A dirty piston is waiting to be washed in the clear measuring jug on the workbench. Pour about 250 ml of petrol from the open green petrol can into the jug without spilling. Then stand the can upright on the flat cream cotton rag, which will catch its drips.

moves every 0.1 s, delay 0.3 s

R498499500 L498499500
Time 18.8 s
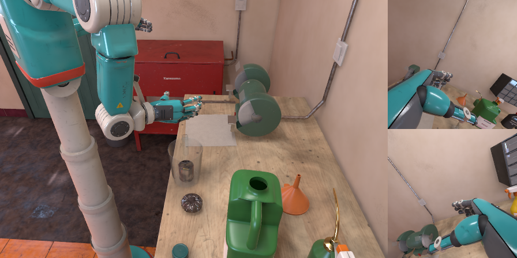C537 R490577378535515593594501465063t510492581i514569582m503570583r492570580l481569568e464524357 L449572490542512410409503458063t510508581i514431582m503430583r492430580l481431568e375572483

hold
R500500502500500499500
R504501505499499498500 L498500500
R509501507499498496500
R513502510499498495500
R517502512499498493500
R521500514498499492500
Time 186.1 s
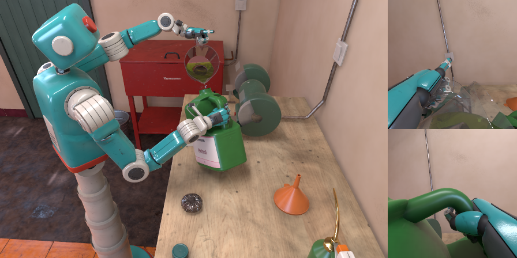C537 R523625442544521587582450470000t524543567i513523547m504522547r494519544l486519543e447653402 L508586480550566443415525454000t542437552i514475542m503475540r492475538l481471537e424585480

Rm499507490 L492500498
hold
hold
hold
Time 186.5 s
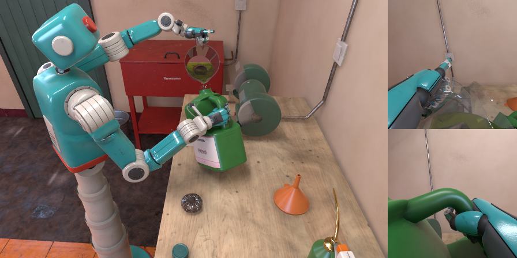C537 R523625442544521587582450470000t524543567i513523547m504522547r494519544l486519543e447653402 L508586480550566444415525455000t542437552i514475542m503475540r492475538l481471537e424585479

Rm500507490
hold
hold
Rm501507490 L493499498
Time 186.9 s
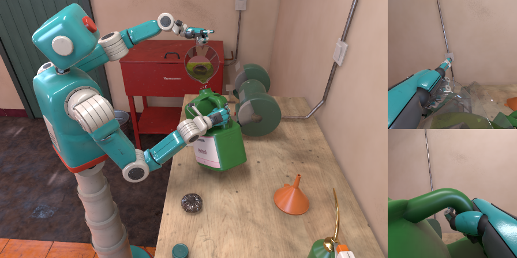C537 R523625442544521587582450470000t524543567i513523547m503522547r494519544l486519543e447653402 L507586480550566444415525454000t542437552i514475542m503475540r492475538l481471537e424585480

hold
hold
Rl500509486
hold
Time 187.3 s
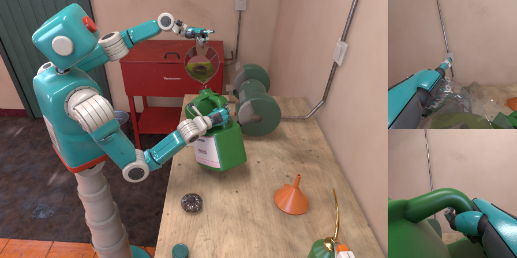C537 R523625442544521587582450470000t524543567i513523547m504522547r494519544l486519543e447653402 L508586480550566444415525455000t542437552i514475542m503475540r492475538l481471537e424585480

Rt498504497
L492499498501500500500
hold
hold
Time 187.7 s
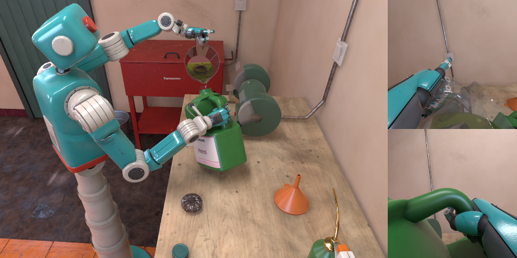C537 R523625442544521587582450470000t524543567i513523547m504522547r494519544l486519543e447653402 L508586480550566444415525455000t542437552i514475542m503475540r492475538l481471537e424585479

Rm500507489
Rr498508491
hold
hold
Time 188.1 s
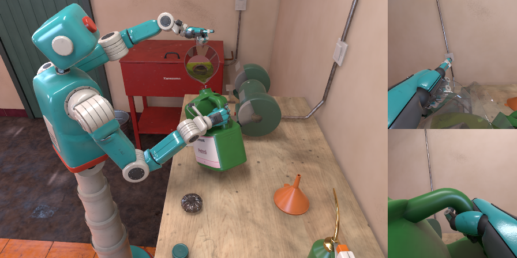C537 R523625442544521587582450470000t524543567i513523547m504522547r494519544l486519543e447653402 L507586480550566444415526455000t542437552i514475542m503475540r492475538l481471537e424585480

Rt498503498
hold
hold
Rt499503499m500507490r500509491l499508486
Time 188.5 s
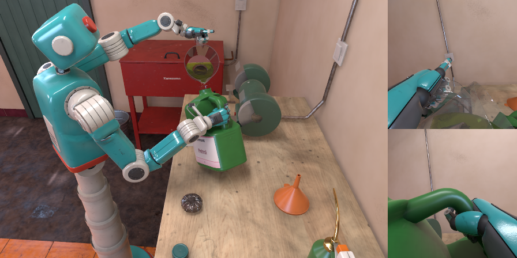C537 R523625442544521587582450470000t524543567i513523547m504522547r493519544l486519543e447653402 L507586480550566444415526455000t542437552i514475542m503475540r492475538l481471537e424585480

L493499498501500501500
hold
hold
L492500498
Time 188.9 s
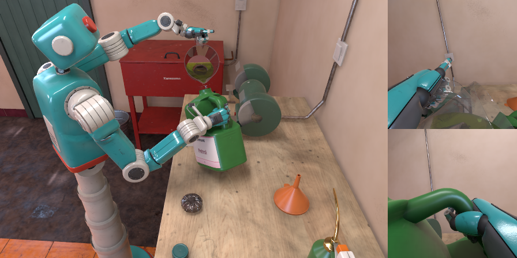C537 R523625442544521587582450470000t523543567i513523547m504522547r494519544l486519543e447653402 L507586480550566444415526455000t542437552i514475542m503475540r492475538l481471537e424585480

hold
hold
Rt499504497
hold
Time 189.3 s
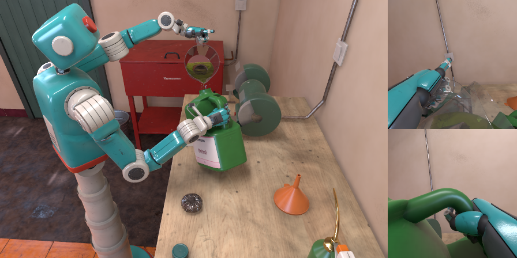C537 R523626442544521587582450470000t524543568i513523547m504522547r494519544l486519543e447653402 L508586480549567444414525455000t542437552i514475542m503475540r492475538l481471537e425585478

hold
hold
hold
hold
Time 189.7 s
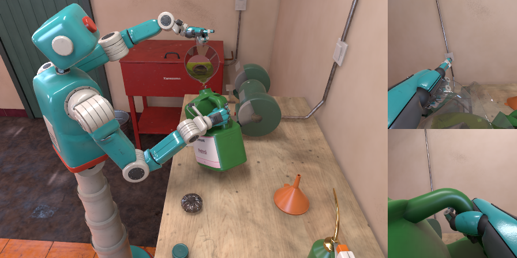C537 R523625442544521587582450470000t524543567i513523547m504522547r494519544l486519543e447653402 L508586480549567444414525455000t542437552i514475542m503475540r492475538l481471537e425585479

hold
Rt498504498l500509486
hold
hold
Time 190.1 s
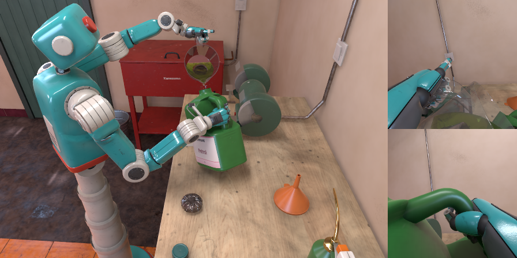C537 R523625442544521587582450470000t524543567i513523547m504522547r494519544l486519543e447653402 L508586480549567444414525455000t542437552i514475542m503475540r492475538l481471537e425585479

hold
hold
hold
hold
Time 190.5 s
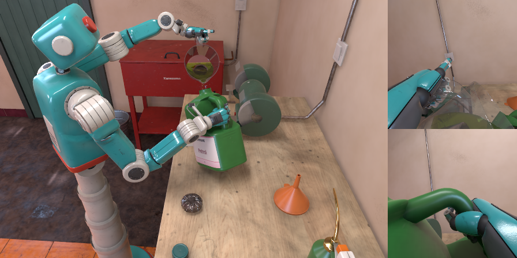C537 R523625442544521587582450470000t524543567i513523547m504522547r494519544l486519543e447653402 L508586480549567444414525455000t542437552i514475542m503475540r492475538l481471537e425585479

L493499497501500500500
hold
hold
hold
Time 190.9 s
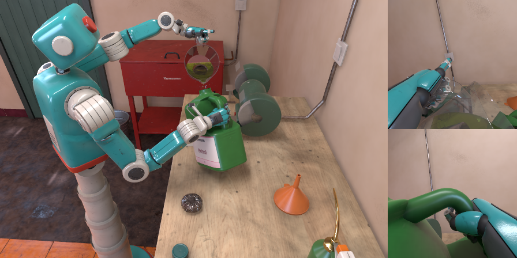C537 R523625442544521587582450470000t524543567i513523547m504522547r494519544l486519543e447653402 L508586480549567444414525455000t542437552i514475542m503475540r492475538l481471537e425585479

Rt499505497 L492500499
hold
hold
Rl499508486
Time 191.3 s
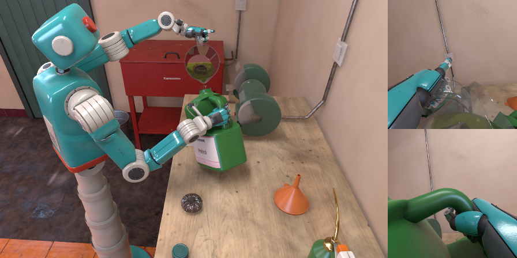C537 R523626442544521587582450470000t524543567i513523547m504522547r494519544l486519543e447653402 L508586480549567445414526455000t542437552i514475542m503475540r492475538l481471537e425585478

hold
hold
hold
Rt499504498r500508490
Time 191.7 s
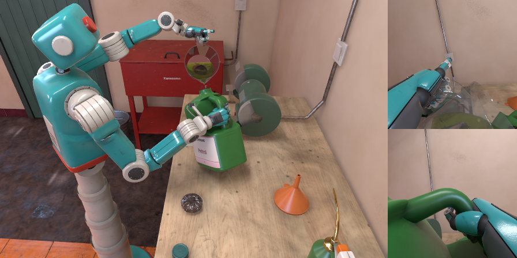C537 R523625442544521587582450470000t524543567i513523547m504522547r494519544l486519543e447653402 L508586480549567445414526455000t542437552i514475542m503475540r492475538l481471537e425585478

Rm500507491 L492499497501500500500
hold
L492500498
hold
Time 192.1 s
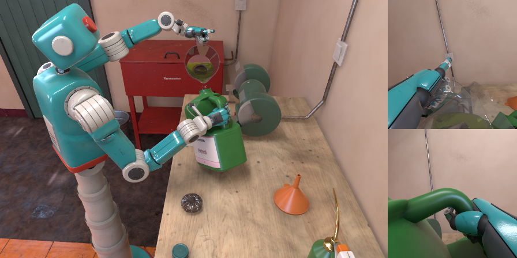C537 R523626442544521587582450470000t524543567i513523547m504522547r494519544l486519543e447653402 L508586480549567445414526455000t542437552i514475542m503475540r492475538l481471537e425585478

Rt498504497r499509491
hold
hold
hold
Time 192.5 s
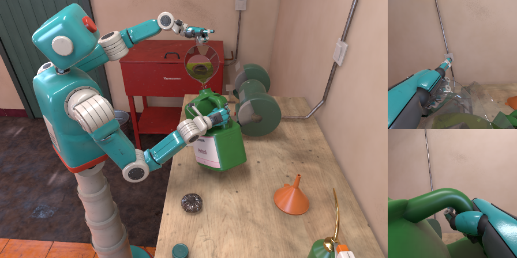C537 R523625442544521587582450470000t524543568i513523547m504522547r495519544l486519543e447653402 L507586480549568445414526455000t542437552i514475542m503475540r492475538l481471537e424585479

hold
hold
Rm500507490l500509486
hold
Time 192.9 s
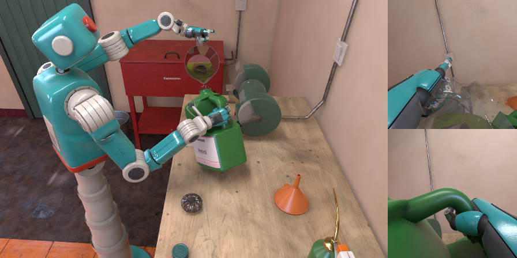C537 R523625442544521587582450470000t524543567i513523547m504522547r494519544l486519543e447653402 L508586480549568445414526455000t542437552i514475542m503475540r492475538l481471537e424585479

hold
hold
hold
L493499498
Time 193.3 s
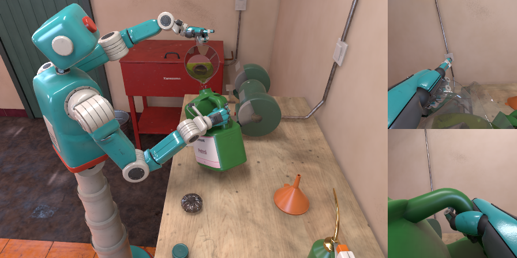C537 R523625442544521587582450470000t524543567i513523547m504522547r494519544l486519543e447653402 L508586480549568445414526455000t542437552i514475542m503475540r492475538l481471537e424585479

Rt498503498
hold
hold
hold
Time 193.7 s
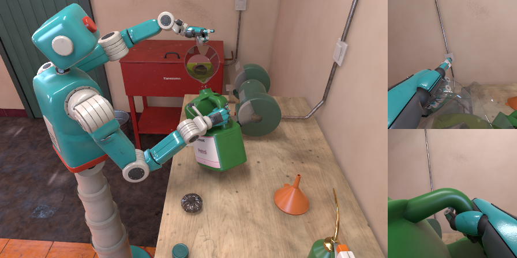C537 R523625442544521587582450470000t524543567i513523547m504522547r494519544l486519543e447653402 L508585480549567445414526455000t542437552i514475542m503475540r492475538l481471537e424585479

hold
hold
L492500498501500500500
Rr499509491l499508486
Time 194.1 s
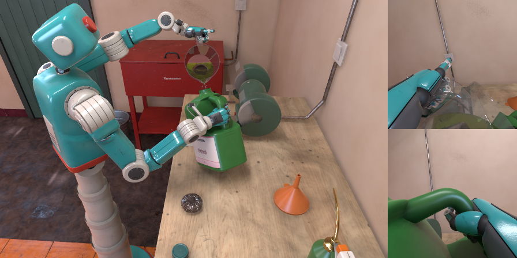C537 R523626442544521587582450470000t523543567i513523547m504522547r494519544l486519543e447653402 L508585480549567445414526455000t542437552i514475542m503475540r492475538l481471537e425585478

Rt499504498
L493499498
hold
hold
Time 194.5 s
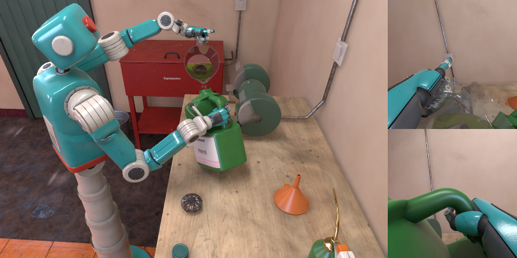C537 R523625442544521587582450470000t523543567i513523547m504522547r494519544l486519543e447653402 L508586479549568445414526456000t542437552i514475542m503475540r492475538l481471537e424585479

hold
hold
hold
hold
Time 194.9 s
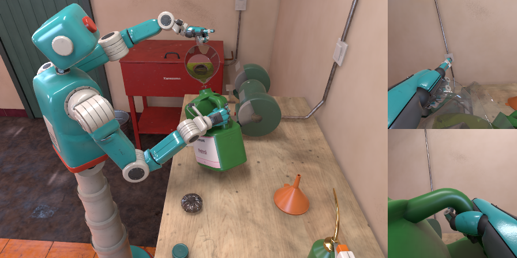C537 R523626442544521587582450470000t524543567i513523547m504522547r494519544l486519543e447653402 L508585479549568445414526456000t542437552i514475542m503475540r492475538l481471537e425585478

hold
hold
L492499498501500501500
hold
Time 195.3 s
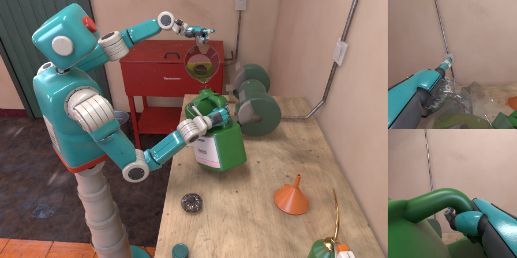C537 R523625442544521587582450470000t524543567i513523547m504522547r494519544l486519543e447653402 L508585479549568445414526456000t542437552i514475542m503475540r492475538l481471537e425585478

hold
hold
Rl500509486
hold
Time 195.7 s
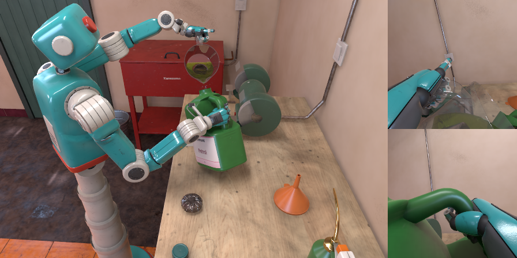C537 R523625442544521587582450470000t524543567i513523547m504522547r494519544l486519543e447653402 L508585479549568446414526456000t542437552i514475542m503475540r492475538l481471537e425584477

hold
hold
hold
hold
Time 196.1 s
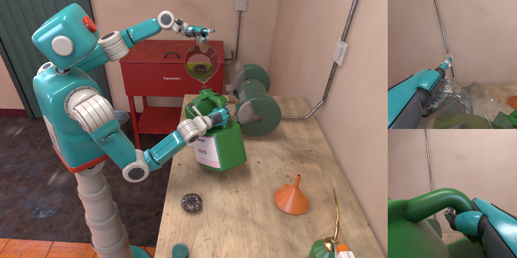C537 R523625442544521587582450470000t524543567i513523547m504522547r494519544l486519543e447653402 L508585479549568446414526456000t542437552i514475542m503475540r492475538l481471537e425584477

hold
hold
Rm500507489
hold
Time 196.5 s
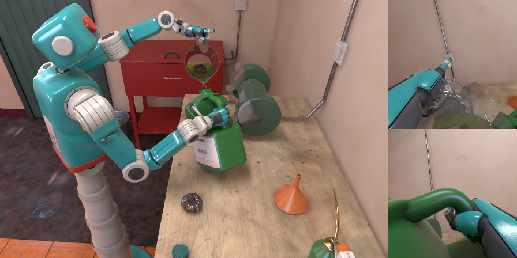C537 R523626442544521587582450470000t524543567i513523547m504522547r494519544l486519543e447653402 L508585479549568446414526456000t542437552i514475542m503475540r492475538l481471537e425584477

hold
hold
hold
Rl499508486
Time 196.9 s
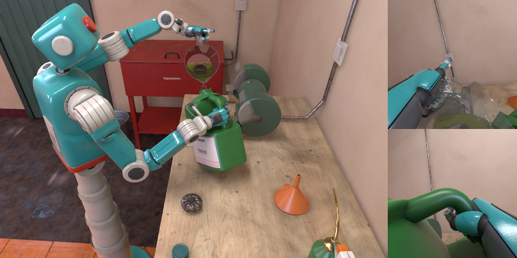C537 R523625442544521587582450470000t524543567i513523547m504522547r494519544l486519543e447653402 L508585479549568446414526456000t542437552i514475542m503475540r492475538l481471537e425584477

Rm500507490
hold
hold
hold
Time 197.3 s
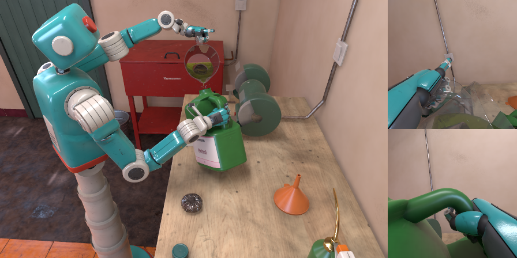C537 R523626442544521587582450470000t524543567i513523547m504522547r494519544l486519543e447653402 L508585479549568446414526456000t542437552i514475542m503475540r492475538l481471537e425584477

hold
hold
hold
hold
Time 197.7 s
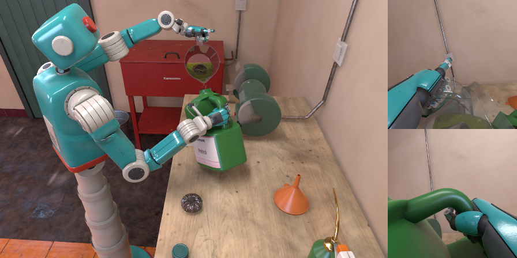C537 R523626442544521587582450470000t524543567i513523547m504522547r494519544l486519543e447653402 L508585479549568446414526456000t542437552i514475542m503475540r492475538l481471537e425584477

hold
hold
hold
hold
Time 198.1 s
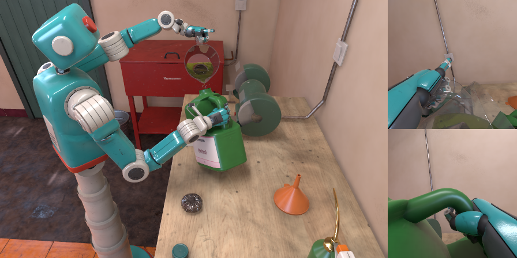C537 R523626442544521587582450470000t524543567i513523547m504522547r494519544l486519543e447653402 L508585479549568446414526456000t542437552i514475542m503475540r492475538l481471537e425584477

hold
Rl500509486
hold
hold
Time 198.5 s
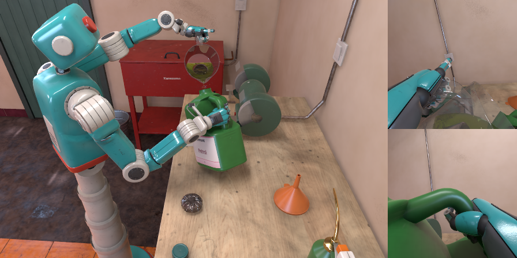C537 R523626442544521587582450470000t524543567i513523547m504522547r494519544l486519543e447653402 L508585479549568446414526456000t542437552i514475542m503475540r492475538l481471537e425584477

hold
hold
hold
hold
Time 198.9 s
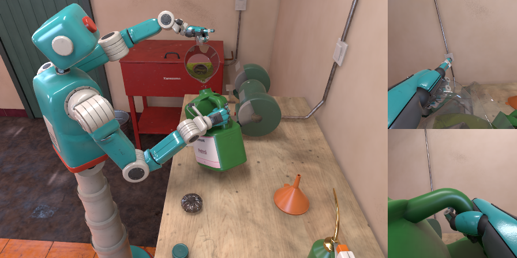C537 R523625442544521587582450470000t524543567i513523547m504522547r494519544l486519543e447653402 L508585479549568446414526456000t542437552i514475542m503475540r492475538l481471537e425584477

Rt498504498
hold
hold
L493500497501500500500
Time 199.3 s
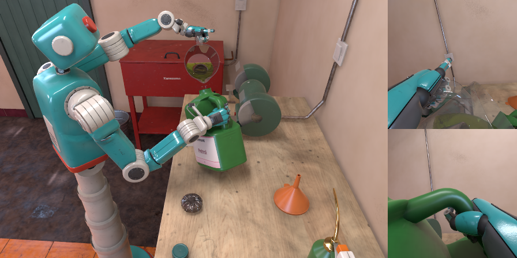C537 R523626442544521587582450470000t524543567i513523547m504522547r494519544l486519543e447653402 L508585479549568446414526456000t542437552i514475542m503475540r492475538l481471537e425584477

hold
Rm501507490
hold
Rl499508486
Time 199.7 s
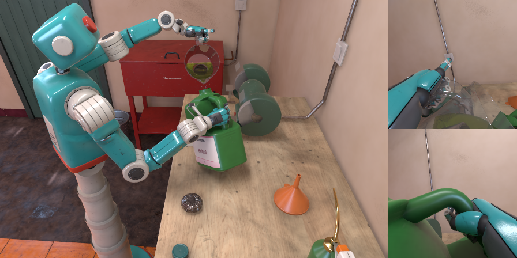C537 R523625442544521587582450470000t524543568i513523547m504522547r494519544l486519543e447653402 L508585479549569446414526456000t542437552i514475542m503475540r492475538l481471537e425584477

hold
hold
hold
Rm500507491 L492500498501499500500
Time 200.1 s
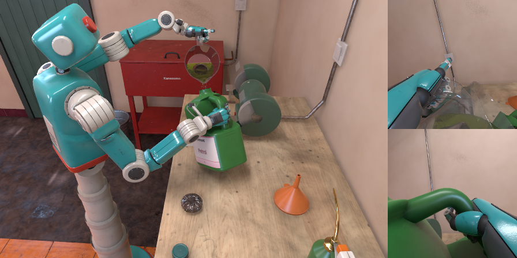C537 R523626442544521587582450470000t524543568i513523547m504522547r494519544l486519543e447653402 L508585479549569446414526456000t542437552i514475542m503475540r492475538l481471537e425584477

Rt499505497
hold
hold
hold
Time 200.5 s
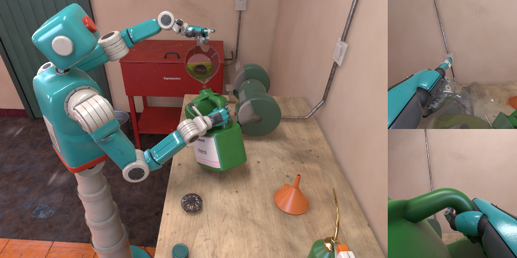C537 R523626442544521587582450470000t524543568i513523547m504522547r494519544l486519543e447653402 L508585479549569447415527455000t542437552i514475542m503475540r492475538l481471537e425584478

L493499497
Rm499507490
hold
hold
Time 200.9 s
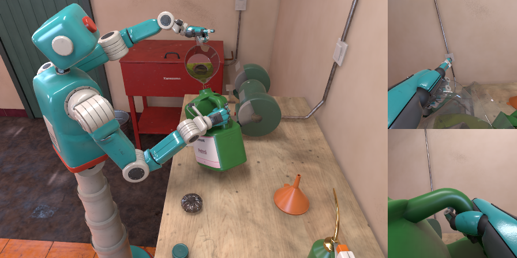C537 R523625442544521587582450470000t524543567i513523547m504522547r494519544l486519543e447653402 L508585479549569447415527455000t542437552i514475542m503475540r492475538l481471537e424584479

Rt498504497 L492500499501500500500
hold
Rl500509486
hold
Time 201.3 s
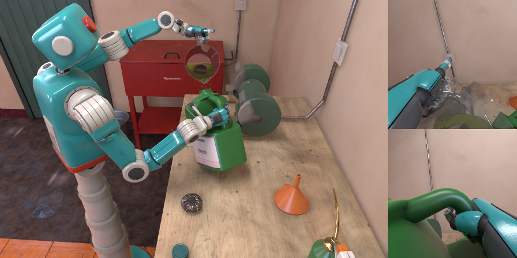C537 R523626442544521587582450470000t524543567i513523547m503522547r494519544l486519543e447653402 L508585479549569447415527455000t542437552i514475542m503475540r492475538l481471537e425584478

Rm501507490
L493499497
hold
hold
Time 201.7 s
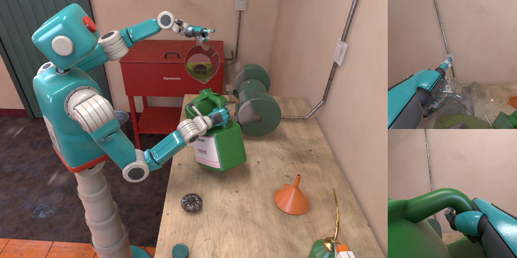C537 R523625442544521587582450470000t524543567i513523547m503522547r494519544l486519543e447653402 L508585479549569447415527456000t542437552i514475542m503475540r492475538l481471537e424584479

hold
hold
hold
L492499498501500500500
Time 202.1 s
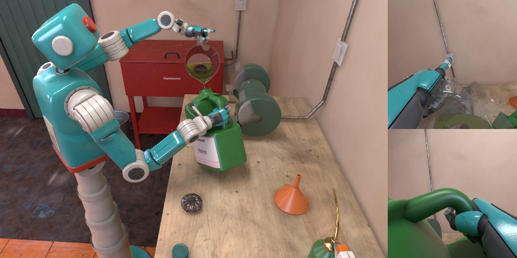C537 R523626442544521587582450470000t524543567i513523547m504522547r494519544l486519543e447653402 L508585479549569447415527456000t542437552i514475542m503475540r492475538l481471537e424584478

Rt499503498m500507490
hold
hold
Rl499508486
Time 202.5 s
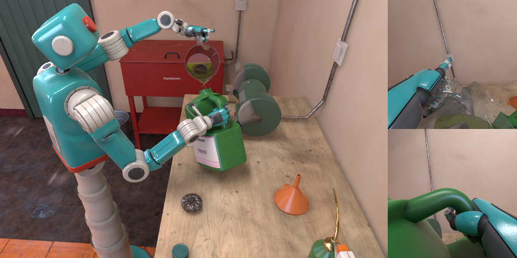C537 R523626442544521587582450470000t524543567i513523547m504522547r494519544l486519543e447653402 L508585479549569447415527456000t542437552i514475542m503475540r492475538l481471537e424584478

hold
hold
hold
Rt498503499
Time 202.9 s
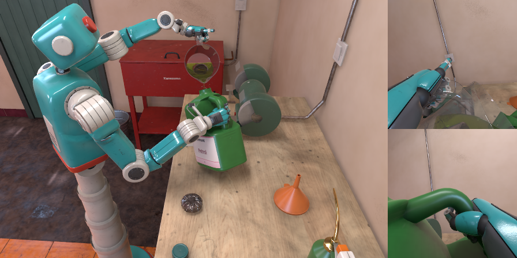C537 R523626442544521587582450470000t524543567i513523547m504522547r494519544l486519543e447653402 L508585479549569448415527456000t542437552i514475542m503475540r492475538l481471537e424584479

hold
L493501499500500500500
L493501500499500500500
L492501500498500500500
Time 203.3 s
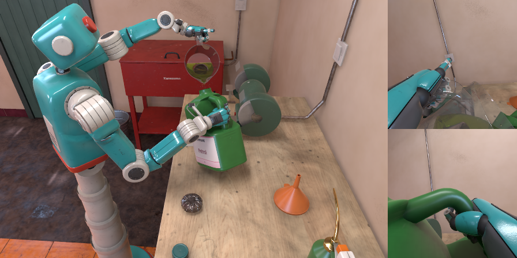C537 R523626442544521587582450470000t524543567i513523547m504522547r494519544l486519543e447653402 L508585479549569448415527456000t542437552i514475542m503475540r492475538l481471537e424584479

L492501500497500500500
L492502502497500500500
L492502502497500500500
Rt499504497 L492503501497500500500
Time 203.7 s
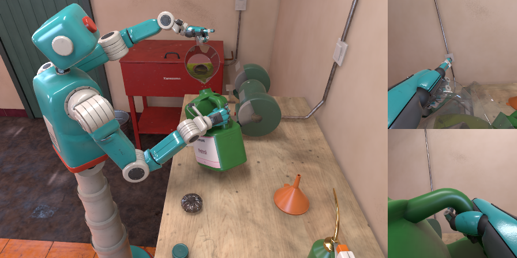C537 R523626442544521587582450470000t524543568i513523547m504522547r494519544l486519543e447653402 L508585479549568446415527455000t542437552i514475542m503475540r492475538l481471537e424584479

L492503502496500499500
Rl500509486 L492503503495500499500
Rm499507490 L492503502495500500500
L492503502495500500500
